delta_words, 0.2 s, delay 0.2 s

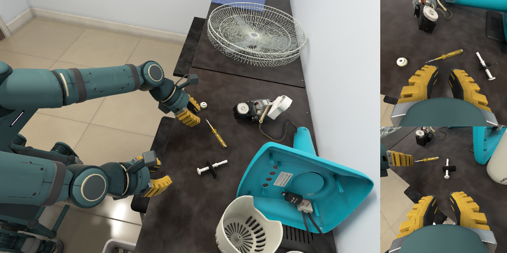R -34 514 250, 62 64 45, 54 5 -84, 26. L 59 549 473, 71 70 -6, -5 -4 -100, 23. Camera 1375, 6 79 61, 100 -8 0

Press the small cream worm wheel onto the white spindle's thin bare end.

R right 66 down 23 away 36 tipnear 7 cw 6 tipleft 8 close 2 L right 14 down 5 away 71 tipaway 2 ccw 3 tipleft 6 close 2
